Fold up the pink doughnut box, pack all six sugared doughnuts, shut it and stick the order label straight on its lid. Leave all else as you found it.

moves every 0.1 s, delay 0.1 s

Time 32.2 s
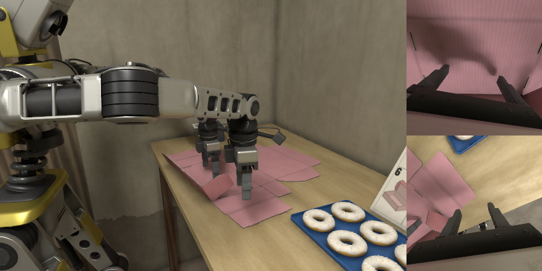C518 R523590408500600500504500400060e472517359 L503611483501600500528500404110e454533530

R500500503500499500500 L487500519500496500500 B504500479
R500499504 L487500518500496500500 B504500480
R500500503 L488500517500496500500 B504500481
R501500502 L489500515500496500500 B504500483
R501500503500499500500 L490500515500496500500 B503500485
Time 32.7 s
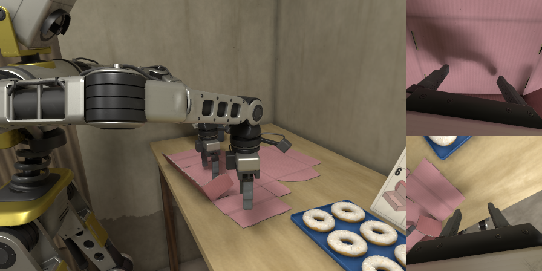C518 R523590399500600500497500400060e468517354 L503611484500600500528500404110e457531534

R501500504 L491500514500497500500 B502500487
R500500504 L492500512500497501500 B502500489
R501500504500499500500 L493500510500497501500 B502500491
R501500504 L495500508500498500500 B501500493
R501500505 L496500507500498500500 B501500495
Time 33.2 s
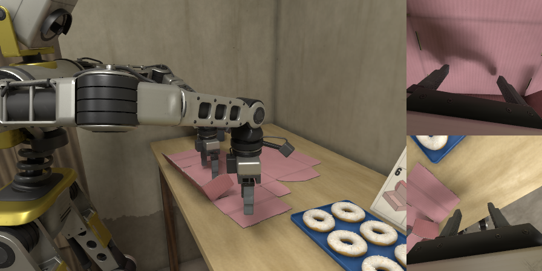C518 R523590395500600500495500400060e467517352 L502611485500600500530500405110e458531536

R501499505500499500500 L496500506
R501500505 L496501505500499500500
R501500504499499500500 L496501504500499500500 B501500500
R501500503 L495500503 B503500500
L494500501 B505500500
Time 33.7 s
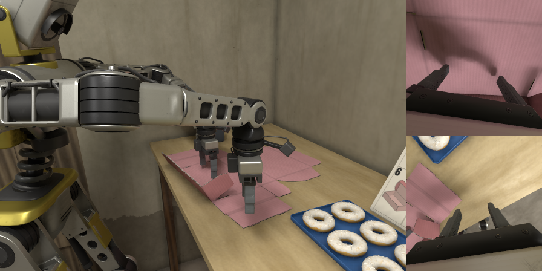C518 R524590396500600500495500400060e468518355 L501611487500600500532500405110e457530539

L493500500 B507500500
L492500500 B508500500
L491500500 B510500500
L490500500 B511500500
L488500500 B512500500
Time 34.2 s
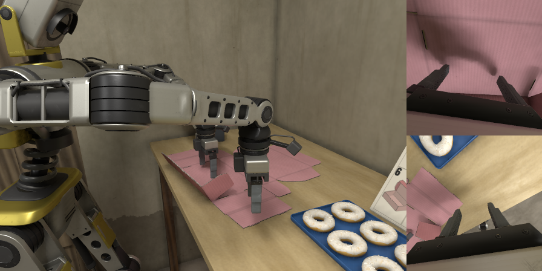C518 R528590397500600499495499400060e473518354 L501611487500600500532500405110e459530541

L487500500e495496505 B513500501
L486500500 B514500501
L486500500 B515500500
L485501500 B515500500
L484500499 B516500500
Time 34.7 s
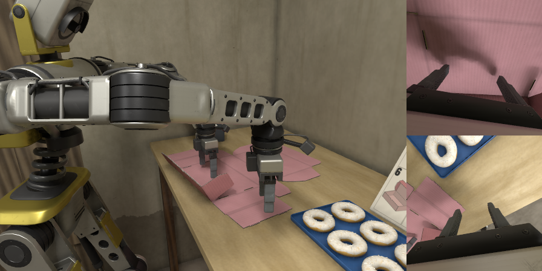C518 R536590396500600499496499400060e481517354 L501611488500600500532500405110e464529543

L483500500 B516500500
L483500500 B517500500
L483500500 B517500501
L484500500 B517500501
L484501500 B516500500
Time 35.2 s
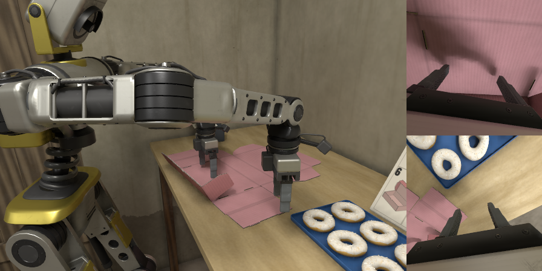C518 R545590396500600499496499400060e490517354 L501611488500600500532500405110e468530547

L484500500 B516500500
L484500500 B516500500
L485500500 B515500500
L486500500 B514500500
L486500500 B513500500
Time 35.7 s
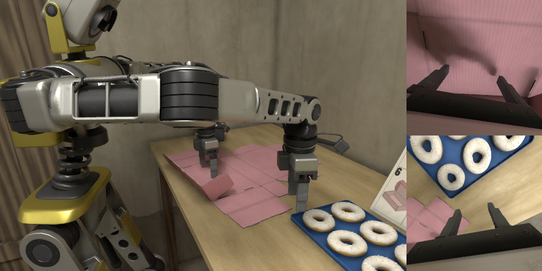C518 R553590396500600499496499400060e498517354 L501611488500600500532500405110e473530549

L488500500 B513500500
L489500499e498497502 B512500500
Re500497499 L490500500 B510500501
L492500500 B508500501
L493500500 B507500500
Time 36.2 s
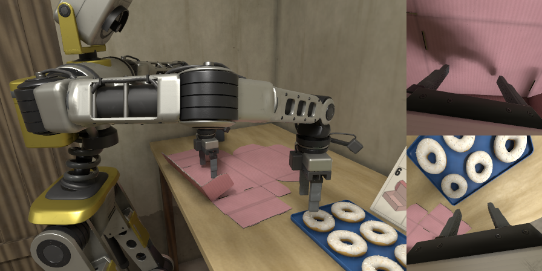C518 R559590396500600500496500400060e504517354 L501611488500600500532500405110e476529550

L494500500 B506500500
L496500500 B504500500
hold
L499500499
L500500498 B501500501
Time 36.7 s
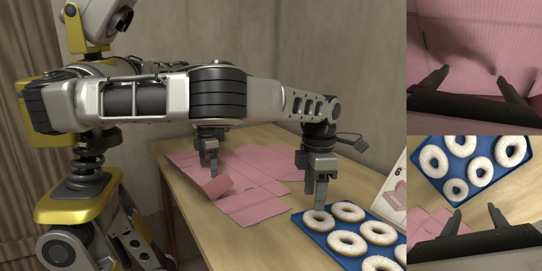C518 R561590396500600499496499400060e506517354 L501611488500600500532500405110e478529551

R500500502 L500500498500501500500 B501500502
R501500503500499500500 L500500498 B501500504
R500500504 L500500498 B501500506
R500500504500499500500 L500500498 B501500508
R501500504 L501500498500501500500 B502500510
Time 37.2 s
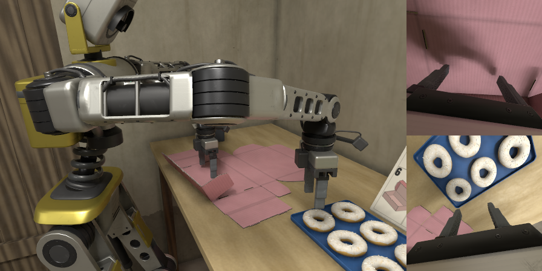C518 R562590399500600499498499400060e508517356 L501611488500600500533500405110e477530551

R501500504500499500500 L501500496500502500500 B502500511
R501500503 L502500495500502500500 B502500513
R501500503 L502500494500502500500 B502500514
R500500503 L502500494500502500500 B503500515
R500500503500499500500 L503500493500503500500 B503500517
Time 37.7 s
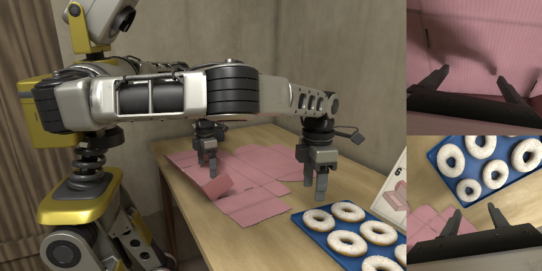C518 R565590407500600499504499400060e513518362 L500611489500600500534500406110e475530552

R501500503 L504500493500503500500 B503500518
R501500504 L503500492500503500500 B503500519
R500500503 L503500491500504500500 B504500520
R500500503501499500500 L504500490500504500500 B504500522
R500500503 L505500490500504500500 B504500522
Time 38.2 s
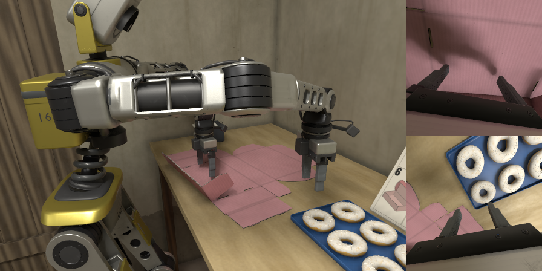C518 R569590419500600500512500401060e520518370 L499611490500600500535500406110e473531552

R500500502 L505500489500504500500 B504500523
R500500502 L505500489500504500500 B504500523
L506500489500504500500 B504501524
R500500501 L506500488500505500500 B504501524
R500500501500499500500 L505500488500505500500 B504500525
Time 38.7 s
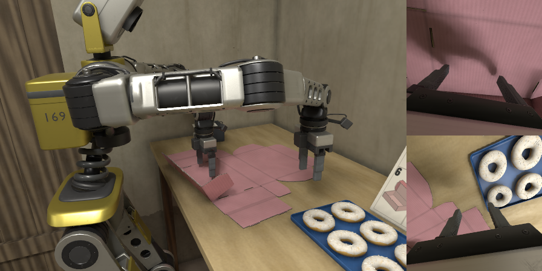C518 R572590433500600500522500402060e527518380 L499611490500600500536500407110e471532552

L506500487500505500500 B504500525
L506500487500505500500 B504500525
L506500487500505500500e514499492 B504500524
L506500487500504500500e514498492 B504500524
L506500487500505499500 B504500524
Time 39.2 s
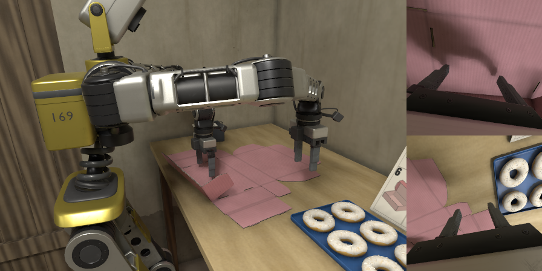C518 R573590447500600500531500405060e534518390 L499611490500600500535500406110e470533552

L506500488500505500500 B504500524
L506500489500505500500 B504500523
R500500499 L506500489500504500500 B504500522
R500500498 L506500488499504500500 B504500522
R501500498500501500500 L506500488499505500500 B504500521
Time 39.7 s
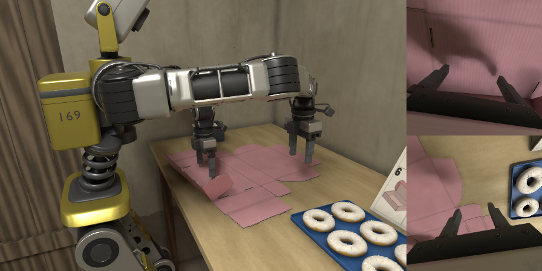C518 R574590459500600500539500408060e539518399 L499611490500600500536500407110e468534551

R501500498 L506500489500505500500 B503500519
R500500498 L505500490500504500500 B503500518
R500500497 L505500490500503500500 B503500517
R501500498 L505500491500503500500 B503500516
R501500497500501500500 L505500492500504500500 B502500515
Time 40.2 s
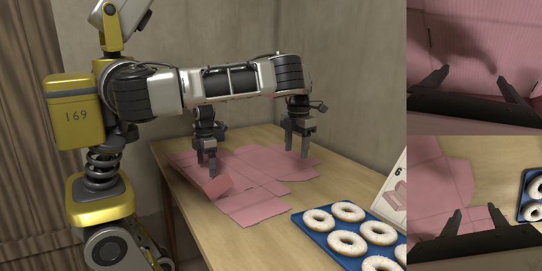C518 R573590468500600500545500411060e543518406 L500611490500600500535500406110e467535550

R501500497 L504500492500504500500 B502500513
R501499497 L503500492500503500500 B502500511
R501500496500501500500 L504500493500502500500 B502500510
R501500496 L504500495500502500500 B502500508
R501500497 L503500496500502499500 B501500506
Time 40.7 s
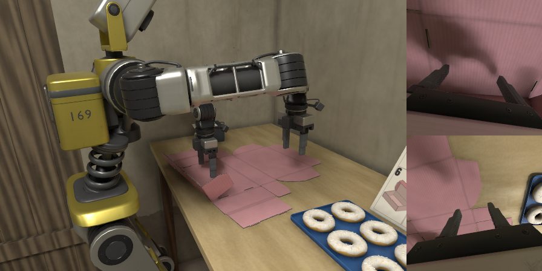C518 R573590473500600500547500412060e546518409 L500611489500600500534500406110e466535549

R502500497500501500500 L502500496500502499500 B501500505
R501500496 L502500496
R501500496 L502500498500501500500
R502500496500501500500 L502500498
hold
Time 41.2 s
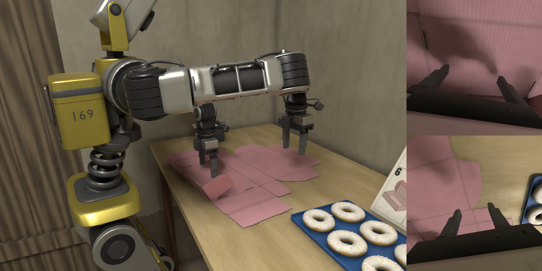C518 R574590473500600500547500412060e547518408 L501611488500600500532500405110e467536548

R500500499
hold
hold
R500506500500500500505 L503499498503498493500
R499513501501500501510 L506498495507496486500
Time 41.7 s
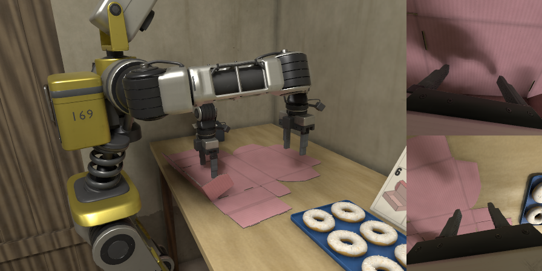C518 R574591473500600500547500412066e547518408 L502611488504600502533500406110e467536548

R499516501 L508498494508495483500
R499515501501500501505 L508498494508495483500
R499515502501500500500 L508497495508495483500
R498516502502500500505 L507496495508495483500
R498516502 L507495495508495483500e514508485
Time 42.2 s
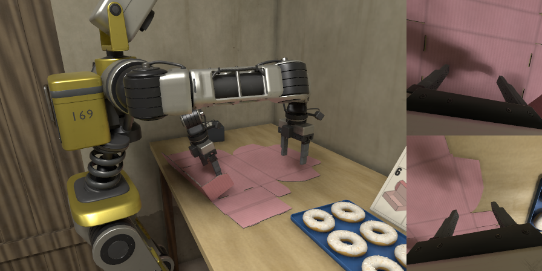C518 R573599473499600503547503412080e547523409 L506609484534592517542501409110e471539543

R499516501501500501505 L506496495509495484500e515509482
R499515501501500501500 L504500493509497485500e515513480
R499514501501500501505 L502505490508499486500e513516478
R499515501501500501500 L501507489508500487500e512518477
R499513501 L501506490507500488500e511517477
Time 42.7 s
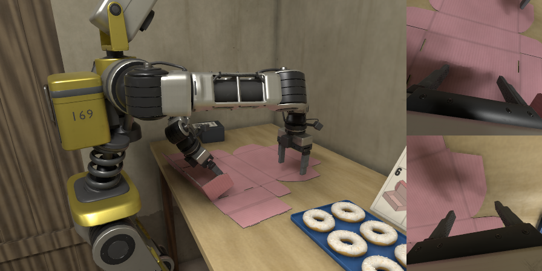C518 R573607474497600505547505412090e546528410 L508610480557576531547501412110e478546532

R499509501 L500504493504500492500e506511485
hold
hold
hold
hold
L500500500e490513504
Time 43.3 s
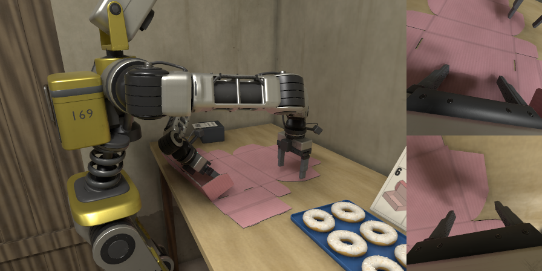C518 R572609474497600505547506412090e546529410 L508611478563571533547500412110e480549528

Le480526508
R500500500 Le474532507
L500500500e473531504
Le473529501
Le472528499
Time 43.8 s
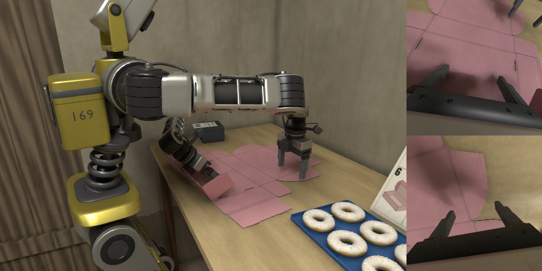C518 R572609474497600505547506412090e546529410 L507611478562571533547500412110e467564531

Le472527497
Le472526494
Le474523493
hold
L500500500
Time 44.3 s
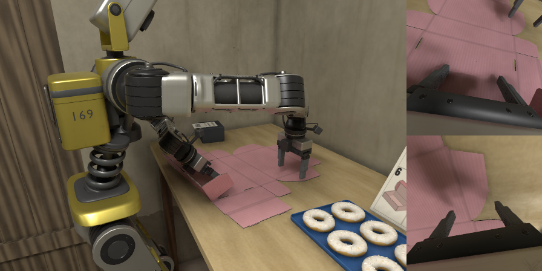C518 R572609474497600505547506412090e546529410 L507611478562571533547500412110e454576530

hold
hold
R498508502 L500504500
R497515504 L500508500
R498514504 L500509500
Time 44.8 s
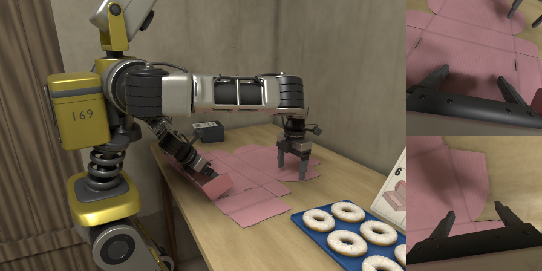C518 R572613475497600505547506412090e545531412 L508613478563571533547500412110e454576530

R500508503 L500507500
R499505502501500500500 L499505500
R499505501 L499507500
R499503502
R499502504 L499507500
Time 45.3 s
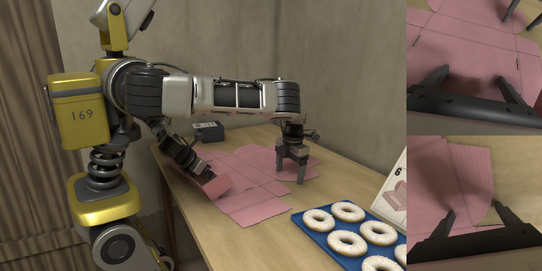C518 R571615476497600505547506412091e545533413 L508614478564570534547500412110e453576529

R498501505
R498501505
hold
R499500502
hold
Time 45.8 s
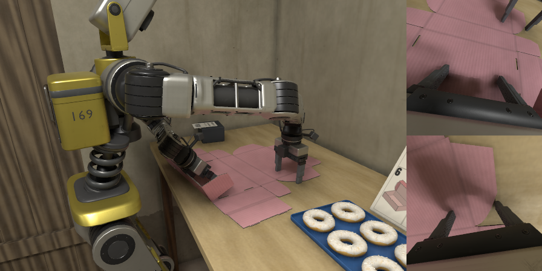C518 R571615477497600505547506412091e544533414 L508614478564569534547500412110e454577529

hold
R499500502
hold
R499499503
R499496503
R499494503
R499493502
R499493502
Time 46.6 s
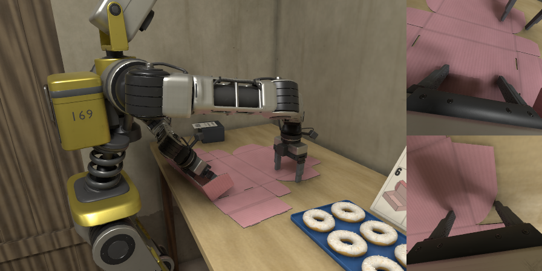C518 R570614478497600505547506412090e544532414 L508614478564569533547500412110e454577529

R499492501
R499492502
R500492503
R499495503
hold
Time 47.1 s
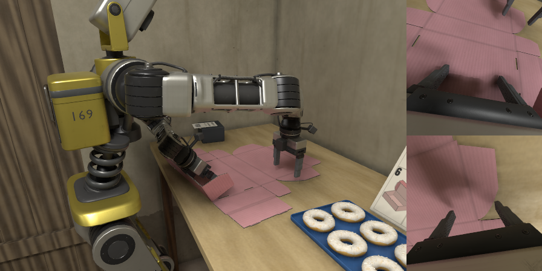C518 R570609479497600506547506412090e545530414 L508614478564569534547500412110e454577529

hold
hold
R504506495
R507511490
R506512491
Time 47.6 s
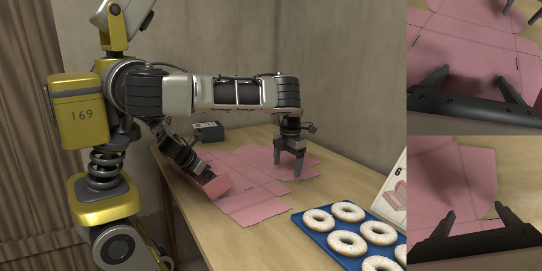C518 R571611477497600506547506412090e545531413 L508614478564569534547500412110e454577529

R503510497
R501509500
R500508500
R499505502
R498502505
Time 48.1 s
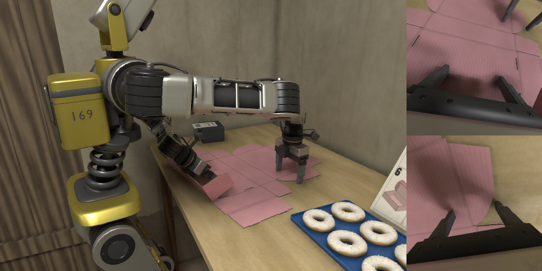C518 R571615477497600505547506412091e544533413 L508614478564569534547500412110e454577529

R496501507
R496501507
R497499505
R497497505
R498495504
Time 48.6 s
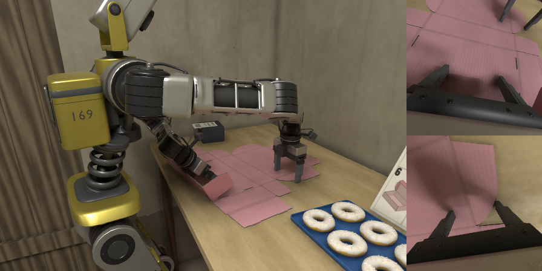C518 R570615479497600505547505412091e544533415 L508614478564569534547500412110e454577529

R499493503
R499491503
R498491504
R498491505
R498492504
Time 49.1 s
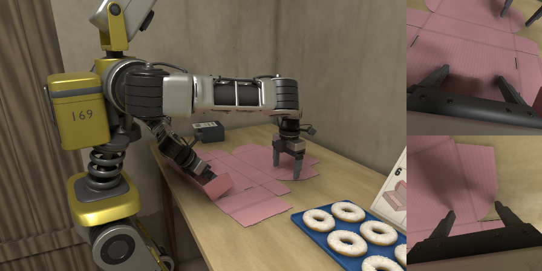C518 R569611480497600505547506412090e544531415 L508614478564569534547500412110e454577529

hold
hold
hold
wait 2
R509502502501500496506
R517503504503500492512
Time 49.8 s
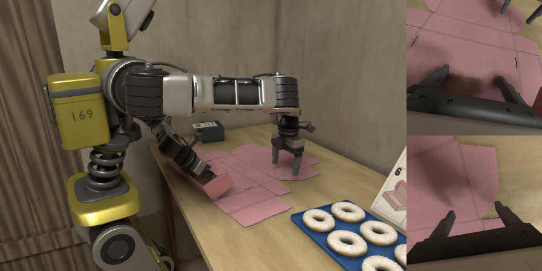C518 R570610481499600506547506412097e544530415 L508614478564569534547500412110e454577529

R520504504504500490500
R520504504504500489506
R520504505504499489500
R518505506504499490500
R511507503
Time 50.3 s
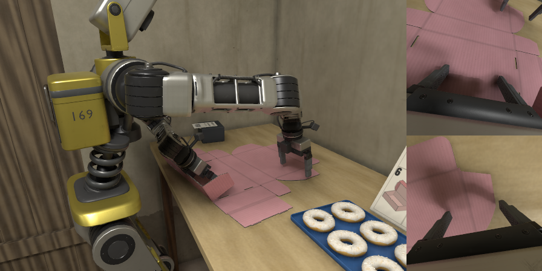C518 R581612483518597513548502412108e544531415 L508614478564569534547500412110e454577529

R504509501501500498500
R501510500
R500509500
R500506500
hold
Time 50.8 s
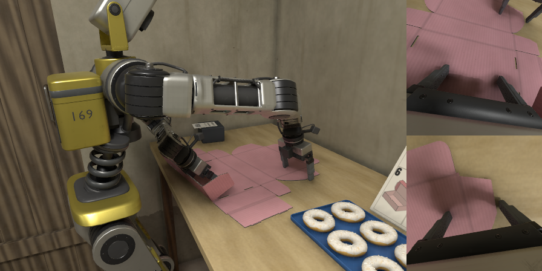C518 R582615483520597514548502413108e544533415 L508614478564569534547500412110e454577529

hold
R500504500499500500497
hold
R501504499499500500497
hold
R501504498499501500497
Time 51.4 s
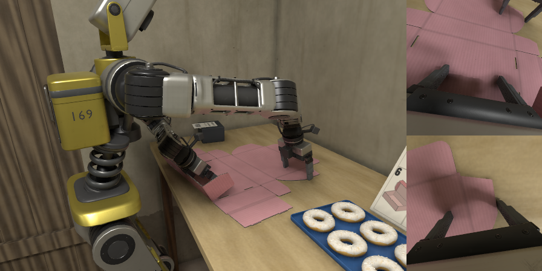C518 R581615483520597514549503413102e544533415 L508614478564569534547500412110e454577529

hold
R501504498499500500497
hold
R500504499499500500497
hold
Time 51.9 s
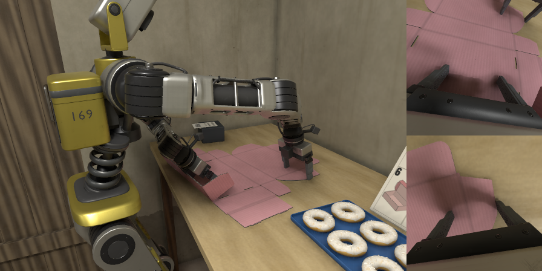C518 R582615483520597514548503413096e544533415 L508614478564569534547500412110e454577529

R500504499499500500497
hold
R500504500499500500497
hold
R499504501499500500497
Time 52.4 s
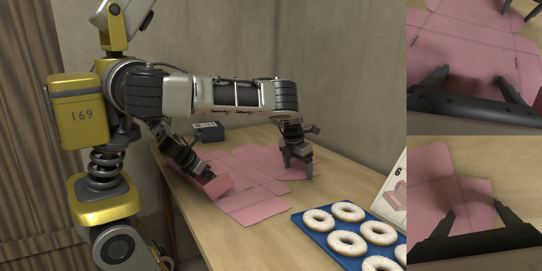C518 R582615483520597514548503412092e544533415 L508614478564569534547500412110e454577529

hold
R499504501499500500497
hold
R498504501499500500497
hold
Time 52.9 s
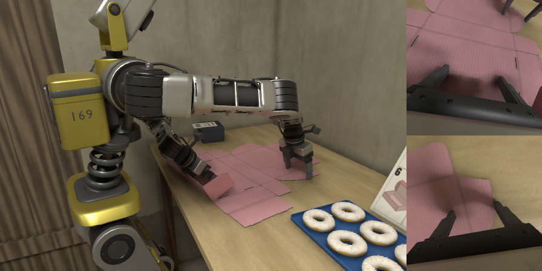C518 R582615482520597514548502412087e544533415 L508614478564569534547500412110e454577529

R498504502500500500497
hold
hold
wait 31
R499504500497500500500
R500503499495500498500
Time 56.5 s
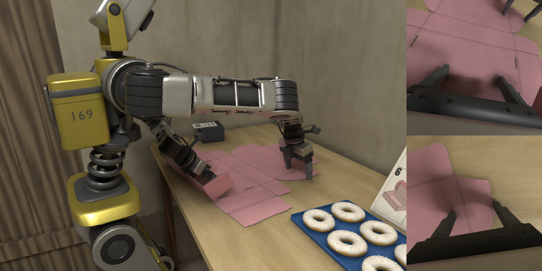C518 R582615482521597514548502412086e544533415 L508614478564569534547500412110e454577529

R500501498493500496500
R499500499492499495500
R499499500491499493500
R499498501490499490497
R498498501489499489496e490492521
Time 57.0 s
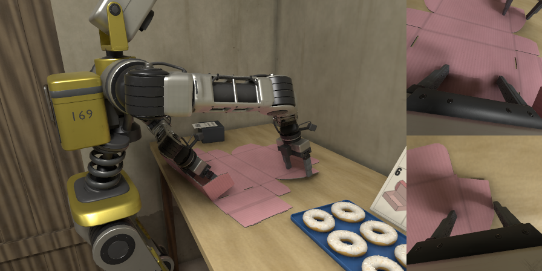C518 R582613483529596502548488413084e542530421 L508614478564569534547500412110e454577529

R498498500489499489500
R498498501489499489497
R498499501490498490500
R499500500493499494497
hold
